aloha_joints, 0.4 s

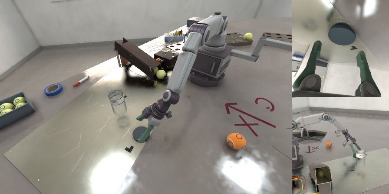R joints -9 77 60 -58 31 97, 620 7 776, 45 -37 -81, 63 77 0, 100. Camera 822 289 1288, -48 -55 -68, -71 70 -6
[-0.165, 1.347, 1.046, -1.018, 0.543, 1.695, 1.00]

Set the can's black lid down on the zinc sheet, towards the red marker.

[-0.162, 1.359, 1.035, -1.022, 0.539, 1.696, 1.00]
